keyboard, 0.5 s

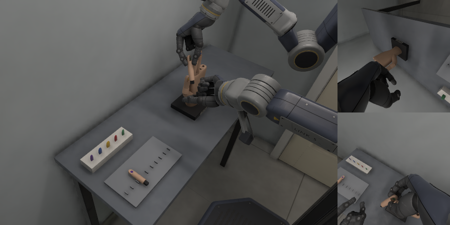R 100 404 643, 14 89 -42, -81 35 47, 7, tips 14 36 124, 25 58 125, 6 59 125, -10 40 60, -20 38 54. L 97 462 538, -84 43 32, -49 -38 -78, 5, tips 15 -32 123, 16 -62 124, 7 -43 71, -10 -40 63, -21 -39 57. Base. Camera 650, 6 69 72, 100 -9 0

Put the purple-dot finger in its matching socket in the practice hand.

R> d52 r16 w35 i17 e5 j7 x7 L> a43 f32 s62 k3 q2 l19 z8 thumb 0 4 1 index 0 -3 1 middle 0 0 3 ring 0 0 2 little -1 0 2
